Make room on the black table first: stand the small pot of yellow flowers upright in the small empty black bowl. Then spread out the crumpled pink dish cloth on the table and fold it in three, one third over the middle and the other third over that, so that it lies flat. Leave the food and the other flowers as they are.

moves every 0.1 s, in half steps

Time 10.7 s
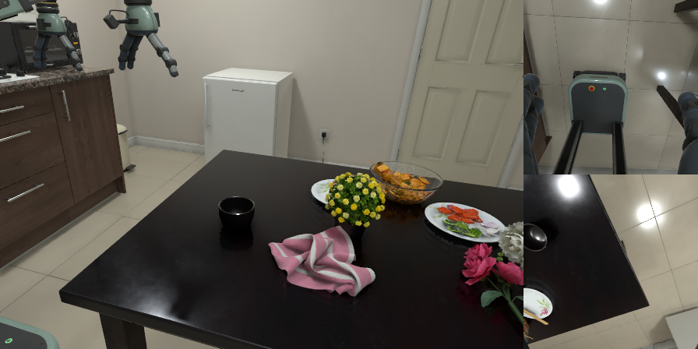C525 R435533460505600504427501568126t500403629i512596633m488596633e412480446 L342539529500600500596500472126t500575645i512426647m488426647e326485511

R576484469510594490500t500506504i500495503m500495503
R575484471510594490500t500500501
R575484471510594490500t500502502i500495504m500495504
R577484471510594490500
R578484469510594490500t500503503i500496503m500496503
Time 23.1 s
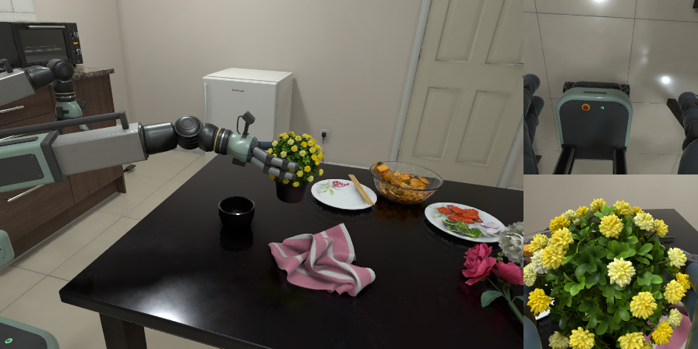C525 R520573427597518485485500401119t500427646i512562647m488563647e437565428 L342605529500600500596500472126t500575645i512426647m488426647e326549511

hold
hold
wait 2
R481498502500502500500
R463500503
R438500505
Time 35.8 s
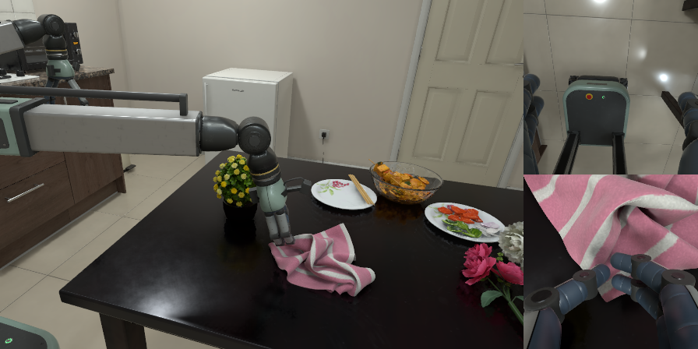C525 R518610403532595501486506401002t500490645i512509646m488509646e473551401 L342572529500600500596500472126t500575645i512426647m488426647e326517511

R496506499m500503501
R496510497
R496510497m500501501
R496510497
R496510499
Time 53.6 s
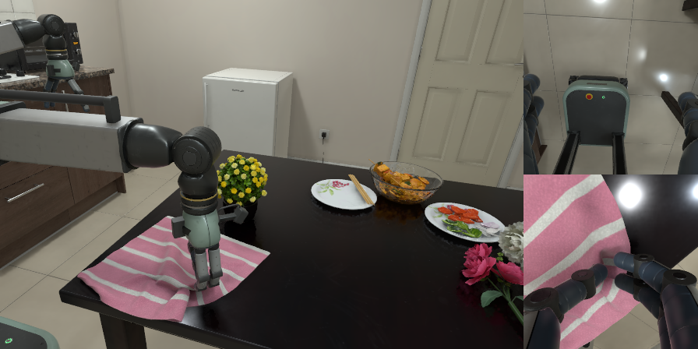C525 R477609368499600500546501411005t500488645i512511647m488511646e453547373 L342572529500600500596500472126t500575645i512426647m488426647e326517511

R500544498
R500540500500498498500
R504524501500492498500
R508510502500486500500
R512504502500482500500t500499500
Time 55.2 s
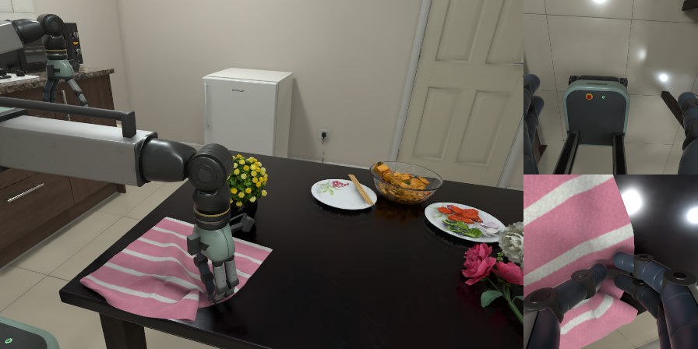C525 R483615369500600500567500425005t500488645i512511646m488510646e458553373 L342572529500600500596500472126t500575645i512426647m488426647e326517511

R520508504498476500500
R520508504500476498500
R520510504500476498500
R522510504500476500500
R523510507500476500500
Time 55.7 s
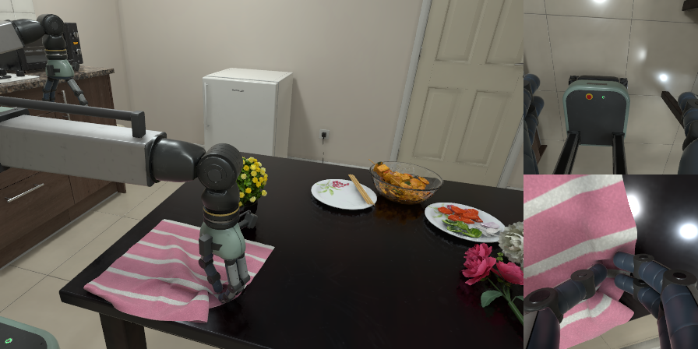C525 R487615369500600500579500438006t500488645i512511647m488511646e462553373 L342572529500600500596500472126t500575645i512426647m488426647e326517511

R525508509500476500500
R524508511500476498500i500503500
R527508516502476498500
R529508518502476498500
R530508521502476498500i500501501
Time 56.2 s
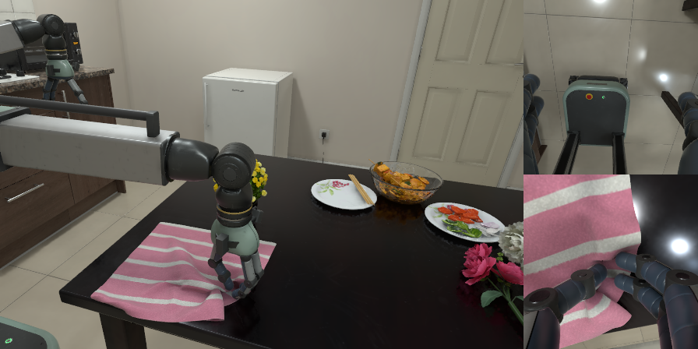C525 R492615371501600501588500453006t500488645i512513646m488511646e467553374 L342572529500600500596500472126t500575645i512426647m488426647e326517511

R530508523502476498500m500503502
R528508522504478499500
R525506519504482499500i500500501
R518492514
R509476508m500505502
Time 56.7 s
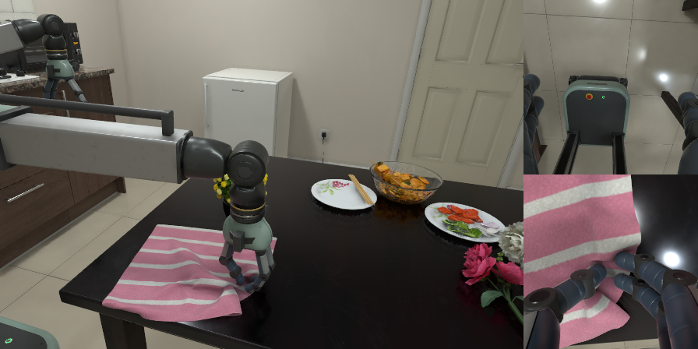C525 R497615375501600503594500465007t500487646i512512647m488511647e472553376 L342572529500600500596500472126t500575645i512426647m488426647e326517511

R499454504500498498500t500499501
R492434498500500498500t500501500i500499499m500501500
R485426495498510500500m500498499
R479428494496518501500t500501499
R475440493496524501500m500498499
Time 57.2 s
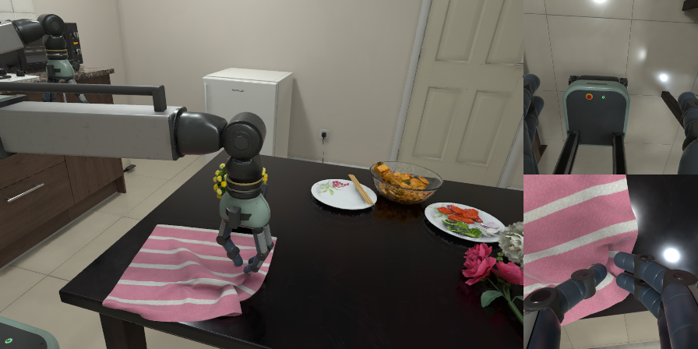C525 R495602374501600502591500459007t500488646i512511647m488512647e470543376 L342572529500600500596500472126t500575645i512426647m488426647e326517511

R473452492496524501500
R475464491496522501500
R481474494498516502500
R486484497
R494492499
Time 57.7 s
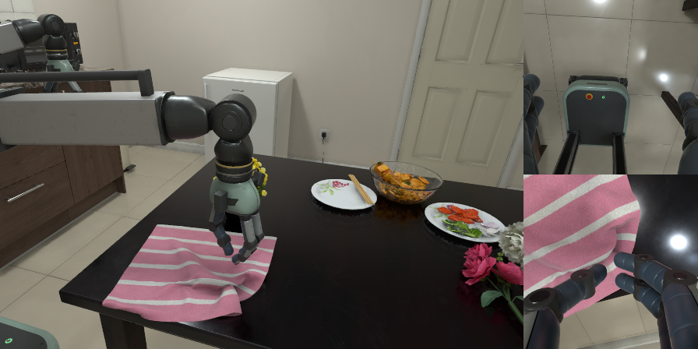C525 R491596373501600500586499448007t500488645i512511647m488512647e466537376 L342572529500600500596500472126t500575645i512426647m488426647e326517511

R498496500500502500500
hold
hold
hold
R496498499500508500500t500499500i500502500m500501500
R494500499500520500500t500495500i500505500m500504500
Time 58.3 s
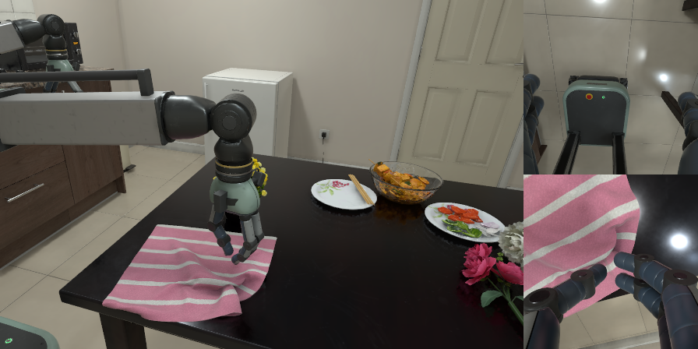C525 R491596373501600500585500447007t500488645i512511647m488512647e466537376 L342572529500600500596500472126t500575645i512426647m488426647e326517511

R493502496500534500500
R493504496500546500500t500495500i500505500m500505500
R491506494500556500500t500495500i500505500m500506500
R491506492500562500500t500495500i500505500m500506500
R489508492500566500500t500493500i500507500m500507500
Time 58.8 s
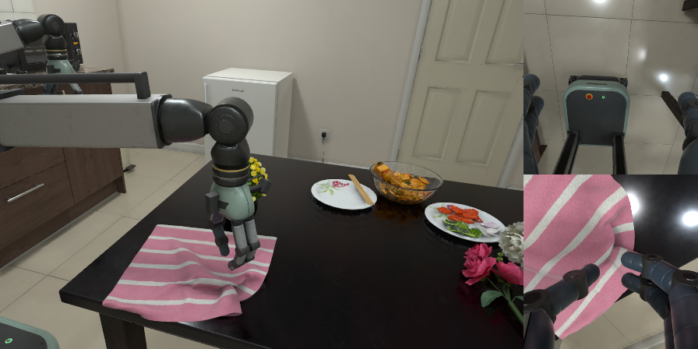C525 R490598371500600500563500422022t500480645i512519647m488519647e465538375 L342572529500600500596500472126t500575645i512426647m488426647e326517511

R489508492500568500500t500495500
R488508491500570500500t500493500i500508500m500507500
R488508491500570500500i500505500
R489508492500570500500t500492500i500508500m500508500
R489508492500570500500t500495500i500505500m500505500
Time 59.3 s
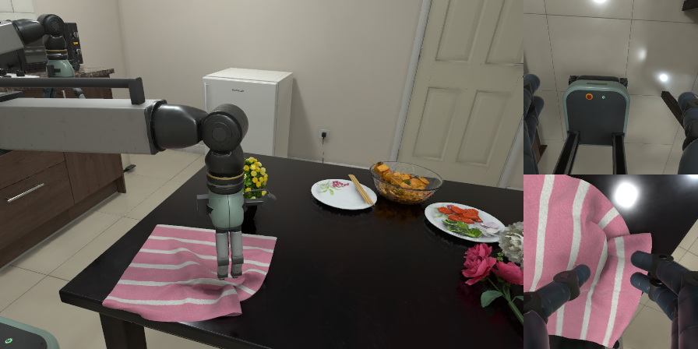C525 R488600370500600500517500401040t500471646i512528647m488528647e463540373 L342572529500600500596500472126t500575645i512426647m488426647e326517511

R489508492500570500500t500492500i500508500m500508500
R489508492500570500500t500495500i500505500m500505500
R489506492500570500500t500492500i500509500m500509500
R489506492500570500500t500495500i500505500m500505500
R489506492500570500500t500491500i500509500m500509500
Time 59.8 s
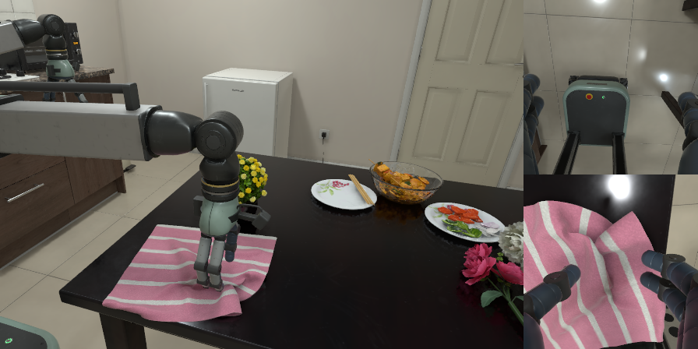C525 R486602367500600500466500406060t500461646i512538647m488538647e461542372 L342572529500600500596500472126t500575645i512426647m488426647e326517511

R489508492500570500500t500495500i500505500m500505500
R489508492500570500500t500491500i500509500m500509500
R489508492500570500500t500495500i500505500m500506500
R488508491500568500500t500492500i500509500m500509500
R489508492500566500500i500506500
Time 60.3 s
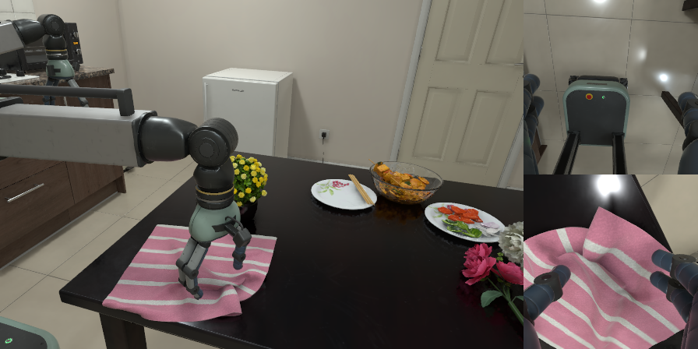C525 R484604366500600500424500435079t500451646i512547647m488548647e459544370 L342572529500600500596500472126t500575645i512426647m488426647e326517511

R489506492500560500500t500493500i500507500m500507500
R491504494500552500500i500505500
R493502496500540500500t500496500i500504500m500504500
R495502497500530500500
R496500499t500498500
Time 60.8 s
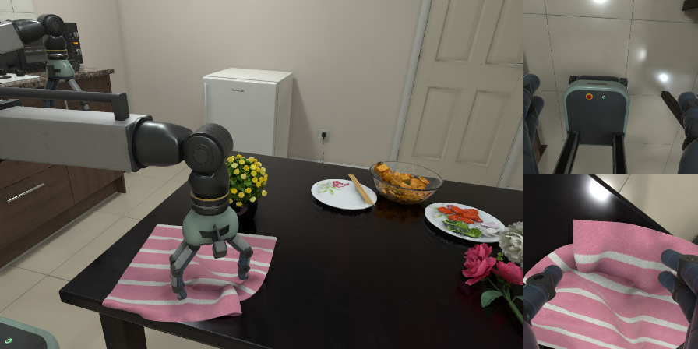C525 R482606364500600501406500467094t500444646i512555647m488555647e458545369 L342572529500600500596500472126t500575645i512426647m488426647e326517511

R498498500500508500500
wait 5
R498496502
hold
hold
R498510502498500500500
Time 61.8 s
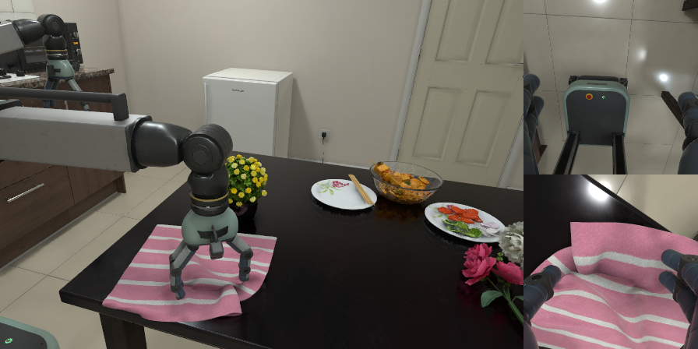C525 R482606364500600501405500470095t500443646i512555647m488555647e457545369 L342572529500600500596500472126t500575645i512426647m488426647e326517511

R498524502
R498536502
R498540502
R498538500
R498532500t500497500i500504500m500503500
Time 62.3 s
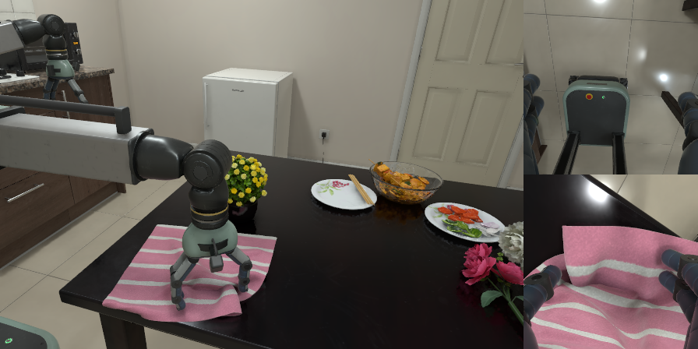C525 R482613364500600500405500470095t500443646i512555647m488555647e457551369 L342572529500600500596500472126t500575645i512426647m488426647e326517511

R500520502
Rt500495500i500506500m500506500
R501502506m500505499
Rt500494499i500506499m500507499
R501502506500500500500t500494499i500506499m500506499
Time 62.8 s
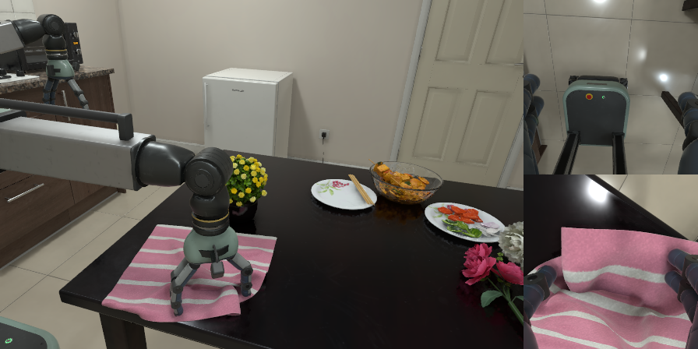C525 R482616365500600500405500470108t500437646i512562647m488562647e458553370 L342572529500600500596500472126t500575645i512426647m488426647e326517511

Rt500493499i500507499m500506499
R501500506t500493499i500507499m500505500
Rt500494499i500506499m500505500
R501500506t500493499i500507499m500505500
R501498504i500504500m500505500
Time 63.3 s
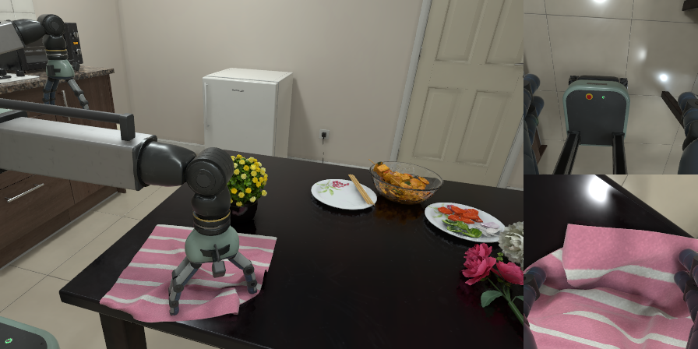C525 R483616365500600500405500470126t500427644i512572645m488571646e458554370 L342572529500600500596500472126t500575645i512426647m488426647e326517511

R501498504t500497501i500502501m500505500
R501498504t500501502
Rt500504502i500499501
R499496504t500505503m500499501
R500484502m500498501
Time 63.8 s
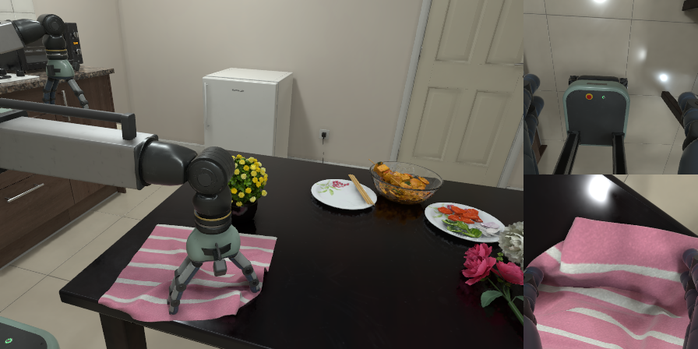C525 R483616366500600500405500470126t500425645i512575646m488576646e458554371 L342572529500600500596500472126t500575645i512426647m488426647e326517511

R500466502t500504502i500498501m500497501
R499444506500498502500t500506502i500495502m500494502
R498428512500494500500t500508502i500492503m500492503
R496424520500490500500t500501498i500496499m500496499
R495428525500486500500t500504498i500493499m500492499
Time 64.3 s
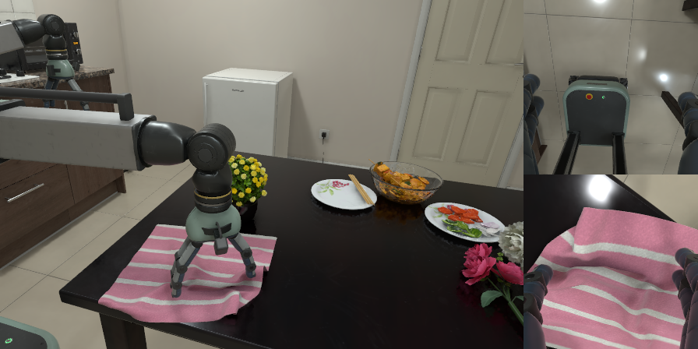C525 R483605368500600500405500467117t500434648i512568648m488568649e458545372 L342572529500600500596500472126t500575645i512426647m488426647e326517511

R495440525500486500500t500497499i500502499m500502499
R498454522500488500500t500500499i500499499m500500499
R498472512t500501499i500497499m500498499
R499486506500496500500i500496499m500497499
Ri500501500
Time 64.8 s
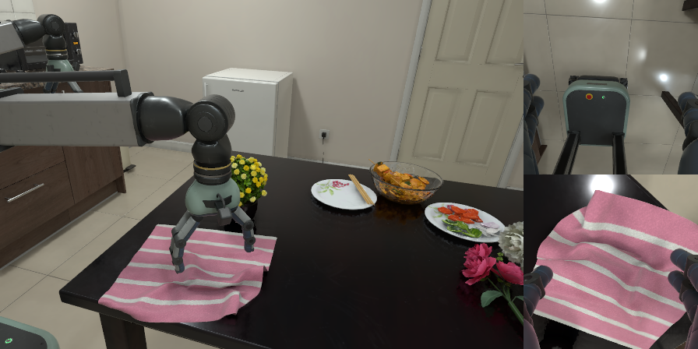C525 R483597371500600500408500460112t500435646i512563647m488564647e458537375 L342572529500600500596500472126t500575645i512426647m488426647e326517511

Rt500506501i500496501m500497501
Rt500501500i500499500m500499500
Rt500503501i500495501m500496501
R495498505500494500500t500499500i500501500m500499500
R487498516500484500500t500505501i500496501m500496501
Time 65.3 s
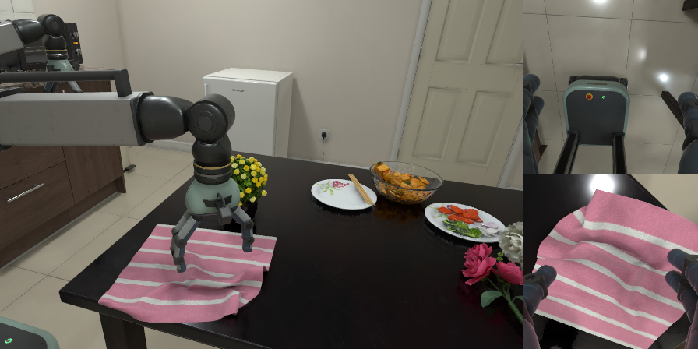C525 R483597371500600500409500460107t500438646i512561647m488562647e458537375 L342572529500600500596500472126t500575645i512426647m488426647e326517511

R478500528500470500500t500503499i500497499m500497499
R469502541500458500500
R461504551500446500500t500502499i500502499m500502499
R451506561500436500500t500503500i500498500m500498500
R445508566500428500500t500502500i500495500m500495500
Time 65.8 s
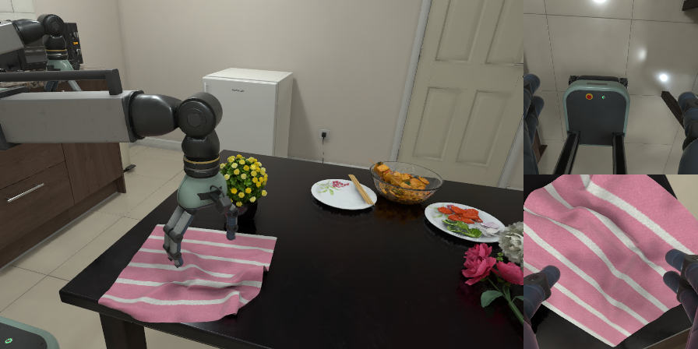C525 R476598380500600500426500433100t500442646i512559647m488560647e451538383 L342572529500600500596500472126t500575645i512426647m488426647e326517511

R445508570500424500500t500510500i500488500m500488500
R445508570500422500500t500510500i500488500m500488500
R444508572500422500500i500488500m500488500
R442508572500422500500t500505500i500488500m500488500
R442508572500422500500t500504500i500490500m500489500
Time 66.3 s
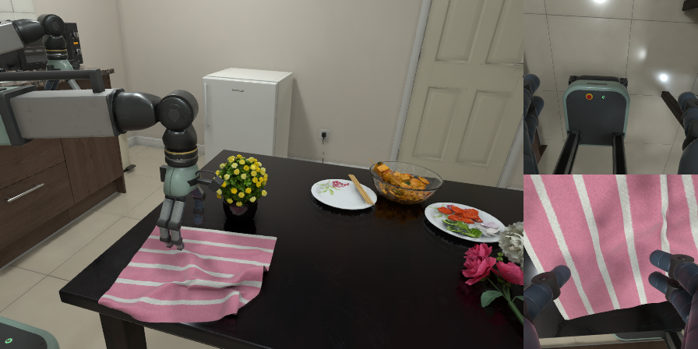C525 R465600395501600499473500404073t500453646i512543647m488543647e439540395 L342572529500600500596500472126t500575645i512426647m488426647e326517511

R442508572502422502500t500506500i500488500m500488500
R444508572502422502500t500507500i500495500m500495500
R445508570502422502500t500509500i500489500m500488500
R445508570500424500500t500511500i500495500m500495500
R448510565500428500500t500512500i500489500m500488500
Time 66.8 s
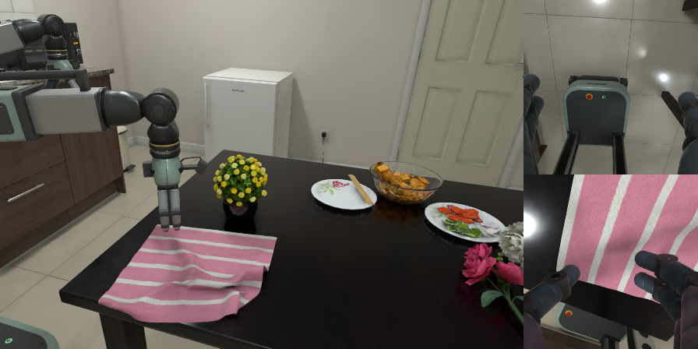C525 R453602410500600500530500405049t500463646i512529647m488529647e428542407 L342572529500600500596500472126t500575645i512426647m488426647e326517511

R456514556500434500500t500512500i500495500m500495500
R467520542502448500500t500511500i500495500m500495500
R475526530502466500500t500506500i500496500m500496500
R484534519500482500500t500502499i500498500m500498500
R489542512500492500500t500506498i500494499m500494499
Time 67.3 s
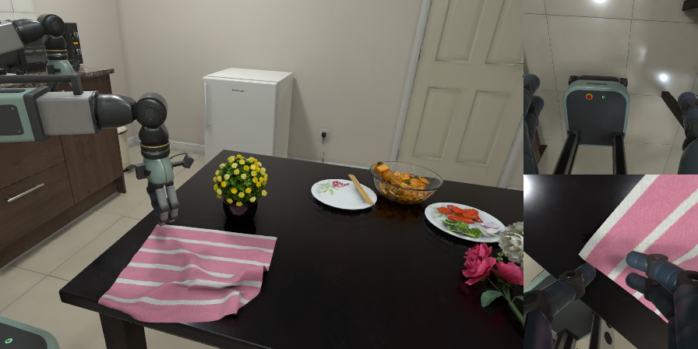C525 R446607419500600500561500421028t500477646i512522647m488522647e421546414 L342572529500600500596500472126t500575645i512426647m488426647e326517511

R494544507t500504499i500498499m500498499
R497544504t500507499i500496499m500496499
R498534512500504500500t500498501i500501501m500501501
R496520528500508500500t500497501
R495506546500514500500
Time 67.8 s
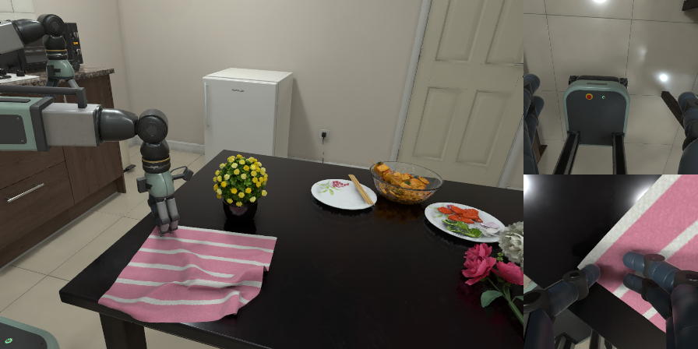C525 R445615421500600500561500421022t500481645i512520646m488519647e421553416 L342572529500600500596500472126t500575645i512426647m488426647e326517511

R494502560500516500500i500501500m500501500
R493502564500518500500m500501500
R494502558500516500500t500497501
R495494542500512500500m500501500
R497478524m500501500
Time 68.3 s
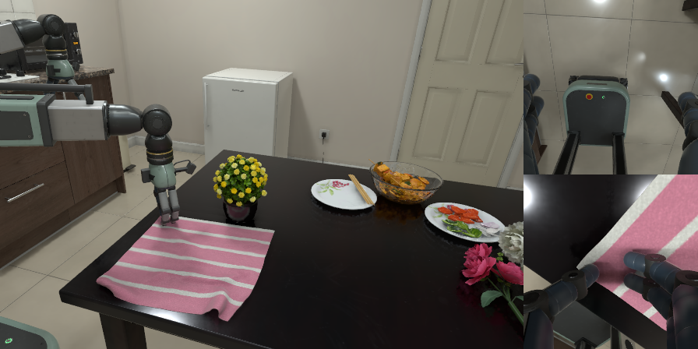C525 R444615432500600499552499414023t500480645i512520646m488520646e420553425 L342572529500600500596500472126t500575645i512426647m488426647e326517511

R498458508t500497501
R501438494t500499500
R508432481502496500500t500501500
R516432464502490500500
R522440452500484500500
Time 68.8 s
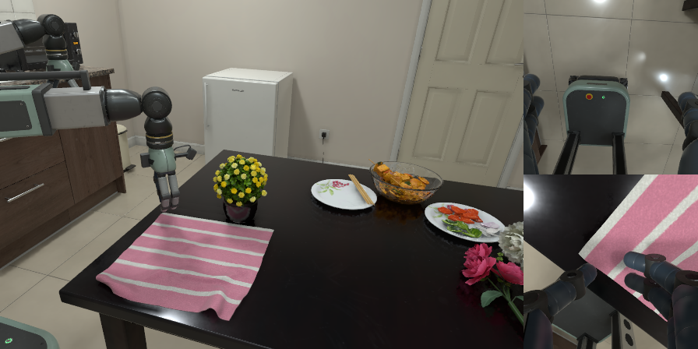C525 R445604431500600500553500415025t500478646i512520646m488521646e421544424 L342572529500600500596500472126t500575645i512426647m488426647e326517511

R524452444500482500500
R521464447500484500500
R518474455500488500500
R512482470500492500500
hold
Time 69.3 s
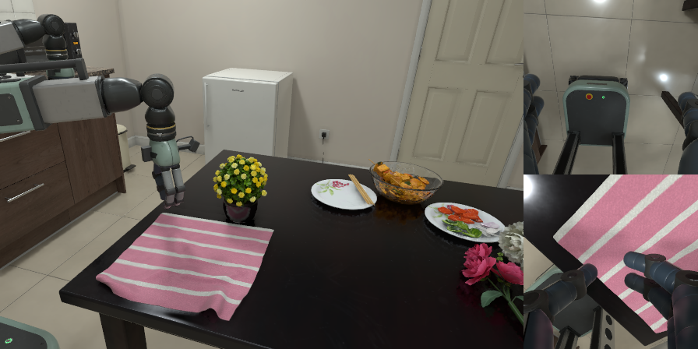C525 R450597421500600501561500421025t500478646i512520646m488521646e425538415 L342572529500600500596500472126t500575645i512426647m488426647e326517511

R503494495498498500500
hold
hold
R498498502
hold
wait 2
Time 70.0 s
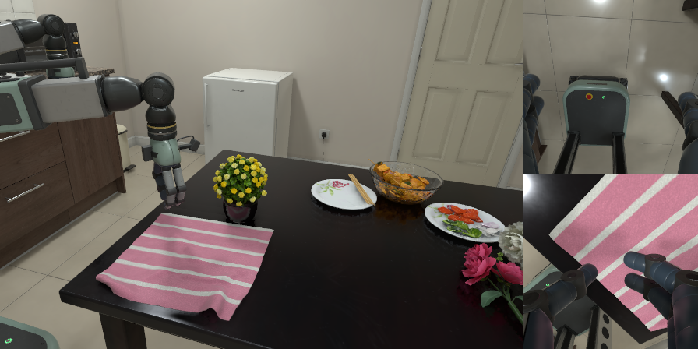C525 R450597420500600500562500422025t500478646i512520646m488521646e426538415 L342572529500600500596500472126t500575645i512426647m488426647e326517511

R500500502
hold
hold
hold
R506498483
R516500462
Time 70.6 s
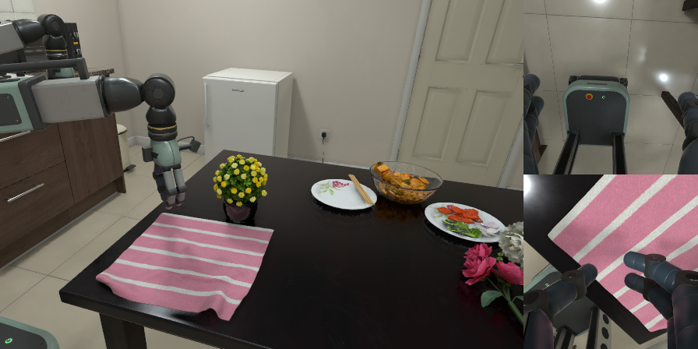C525 R451597419500600500562500422025t500478646i512520646m488521646e426538415 L342572529500600500596500472126t500575645i512426647m488426647e326517511

R529500437500502500500
R541500419500504500500
R549502400500506500500
R556502387500506500500
R560502380500506500500
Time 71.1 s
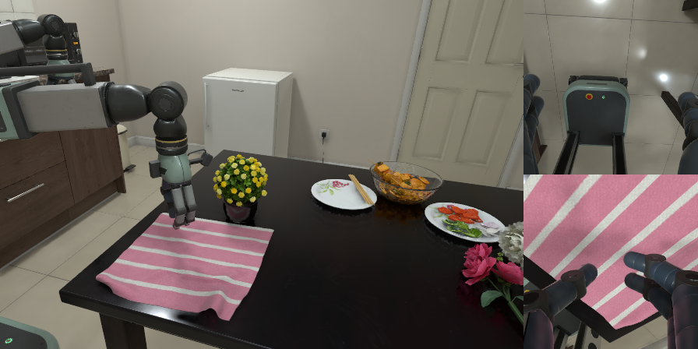C525 R461598400500600500559500420025t500478646i512520646m488521646e434539401 L342572529500600500596500472126t500575645i512426647m488426647e326517511

R562502376500506500500
R563502374500506500500
R561502374500506498500
R560502376498506498500
R557502381498506500500m500499500
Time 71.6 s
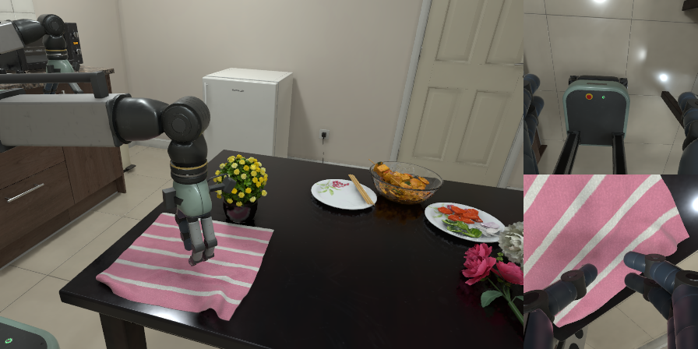C525 R474599373500600501556501417025t500478646i512520646m488521646e448539378 L342572529500600500596500472126t500575645i512426647m488426647e326517511

R553502392498506500500
R546500407
R535500428500504498500
R525500448
R514498470
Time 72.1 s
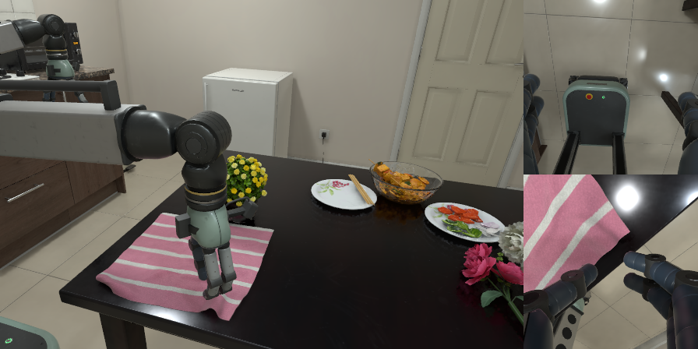C525 R482599356500600501554501416025t500478646i512520646m488520646e458540362 L342572529500600500596500472126t500575645i512426647m488426647e326517511

hold
R501496496498500500500
hold
R498498502
hold
R501506506
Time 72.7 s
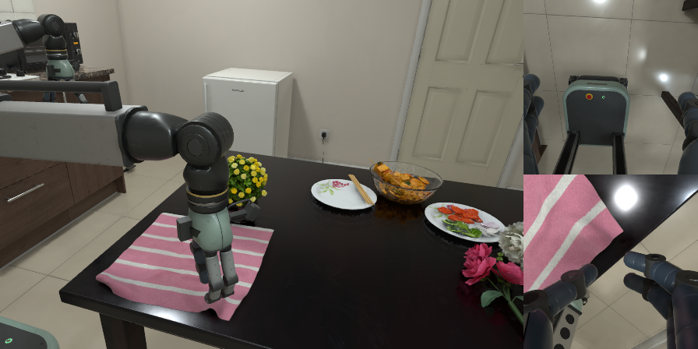C525 R483599355500600500553500415025t500478646i512520646m488520646e458540361 L342572529500600500596500472126t500575645i512426647m488426647e326517511

R505518515
R509534524
R514548533498502500500
R514556531
R511556527
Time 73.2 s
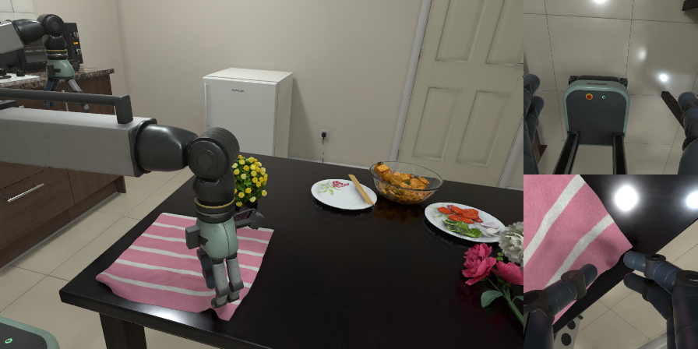C525 R485607359500600500553500415025t500478646i512520646m488520646e461546365 L342572529500600500596500472126t500575645i512426647m488426647e326517511

R507550516
R502542511
R501530506
R499516504
hold
